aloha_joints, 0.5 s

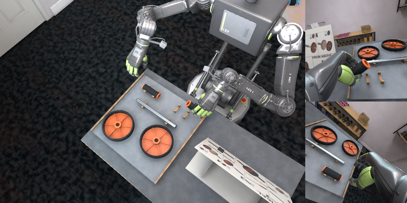R joints 62 48 -36 109 54 -98 38, 521 -266 197, 0 0 -100, 100 0 0, 42, tips 15 18 124, 21 75 125, 4 75 125, -12 76 122, -27 77 109. L joints 47 30 -56 124 11 -87 89, 501 47 114, 34 -39 -86, -93 -29 -24, 26, tips 16 -26 124, 21 -66 125, 3 -67 125, -12 -65 122, -28 -63 109. Torso joints 377. Base. Camera 941 250 1156, -30 -34 -89, -62 78 -8
[0.824, 0.521, -0.981, 2.170, 0.198, -1.520, 1.558, 0.27, 0.016, -0.026, 0.124, 0.021, -0.066, 0.125, 0.003, -0.067, 0.125, -0.012, -0.065, 0.122, -0.028, -0.063, 0.109, 1.087, 0.845, -0.637, 1.899, 0.938, -1.711, 0.670, 0.43, 0.015, 0.018, 0.124, 0.021, 0.075, 0.125, 0.004, 0.075, 0.125, -0.012, 0.076, 0.122, -0.027, 0.077, 0.109, 0.377, 0.000, 0.000, 0.000]

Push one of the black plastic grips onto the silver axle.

[0.674, 0.644, -0.901, 2.272, 0.112, -1.369, 1.730, 0.12, 0.016, -0.058, 0.112, 0.020, -0.047, 0.119, 0.004, -0.056, 0.121, -0.011, -0.060, 0.120, -0.028, -0.063, 0.109, 1.102, 0.727, -0.712, 1.832, 0.842, -1.690, 0.705, 0.43, 0.015, 0.018, 0.124, 0.021, 0.075, 0.125, 0.004, 0.075, 0.125, -0.012, 0.076, 0.122, -0.027, 0.078, 0.109, 0.378, 0.000, 0.000, 0.000]
